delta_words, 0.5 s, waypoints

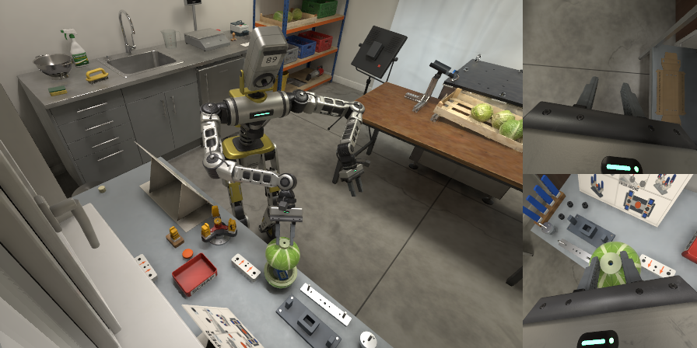R 115 821 599, -1 76 -65, -100 0 1, 37. L 483 905 950, 35 82 -45, -79 0 -62, 41. Base. Camera 1041, 3 65 76, 100 -4 0

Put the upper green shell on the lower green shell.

R left 1 down 43 near 14 tipaway 0 close 37 L right 0 B500500500
